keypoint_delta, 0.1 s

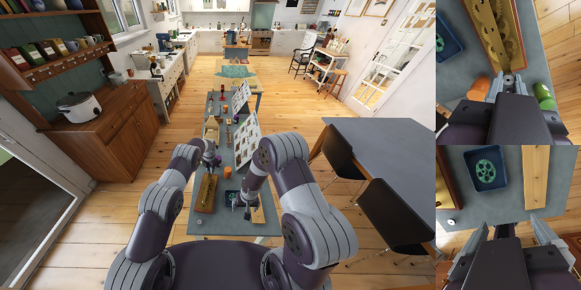R 131 734 298, 0 100 0, 100 0 0, 94. L -48 762 552, 0 100 0, -80 0 60, 24. Base. Camera 868, 0 70 72, 100 0 0

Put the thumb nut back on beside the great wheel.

L500501500507500500492500501 B500500500
